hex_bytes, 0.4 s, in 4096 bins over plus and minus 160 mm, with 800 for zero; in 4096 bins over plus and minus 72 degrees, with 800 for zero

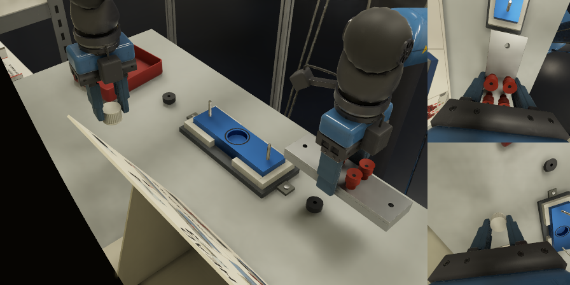R -172 499 642, 0 100 0, 86 0 51, 34. L 193 501 488, 0 100 0, 76 0 65, 56. Base. Camera 608, 1 67 74, 100 -1 0

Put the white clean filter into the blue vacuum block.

67D9F67E780180480FAD8800800800800800800835800800800
